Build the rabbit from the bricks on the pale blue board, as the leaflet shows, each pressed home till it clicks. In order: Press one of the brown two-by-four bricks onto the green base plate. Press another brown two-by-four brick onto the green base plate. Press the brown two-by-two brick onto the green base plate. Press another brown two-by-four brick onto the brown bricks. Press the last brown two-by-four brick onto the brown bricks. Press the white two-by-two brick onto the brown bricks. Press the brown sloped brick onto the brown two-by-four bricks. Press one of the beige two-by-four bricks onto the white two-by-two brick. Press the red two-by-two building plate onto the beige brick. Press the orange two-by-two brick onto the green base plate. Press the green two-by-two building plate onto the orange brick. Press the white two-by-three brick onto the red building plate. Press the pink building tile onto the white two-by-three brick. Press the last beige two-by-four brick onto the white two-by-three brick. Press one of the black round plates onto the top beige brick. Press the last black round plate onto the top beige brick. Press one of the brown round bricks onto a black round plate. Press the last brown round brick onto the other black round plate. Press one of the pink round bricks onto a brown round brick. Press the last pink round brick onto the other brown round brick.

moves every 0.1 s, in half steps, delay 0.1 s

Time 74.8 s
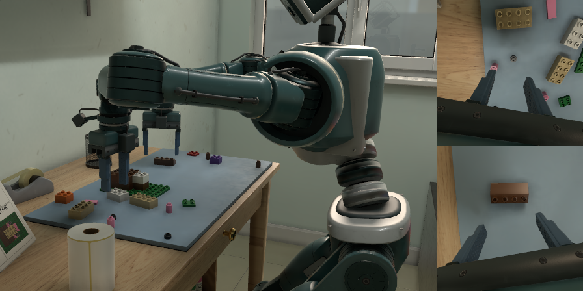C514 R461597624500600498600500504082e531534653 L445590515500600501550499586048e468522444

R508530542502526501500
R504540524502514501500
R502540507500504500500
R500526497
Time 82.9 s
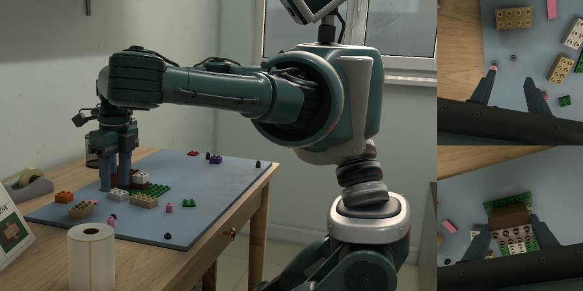C514 R439595573501600500535500593063e502536614 L445590515500600500550499586048e468522444

hold
hold
R500500500500500500514
hold
hold
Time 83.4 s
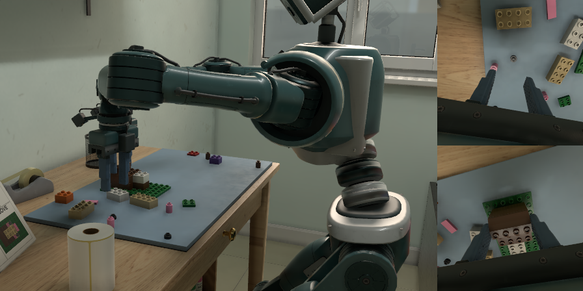C514 R439595573502600500536500593063e501536614 L445590515500600500550499586048e468522444

hold
hold
hold
R500480500
R504460508500500500471
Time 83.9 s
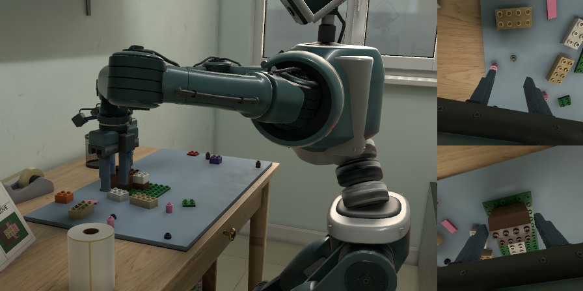C514 R439595573502600500536500593077e501536613 L445590515500600500550499586048e468522444

R518464535
R533484564500502500500
R542498582
R544504586500502500500
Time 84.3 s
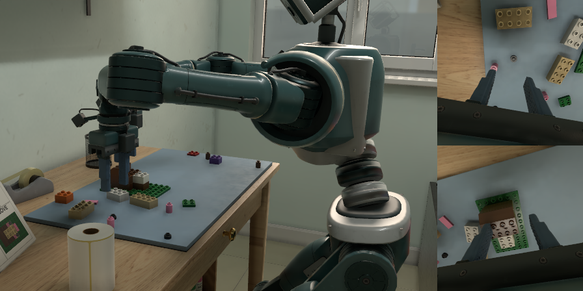C514 R441589578502600500536499593062e505532622 L445590515500600501550499586048e468522444

R541506586e550496575
R541510586e551498568 L500502503
R541510586500502500500e554498563 L506506512
R544512586 L513510526
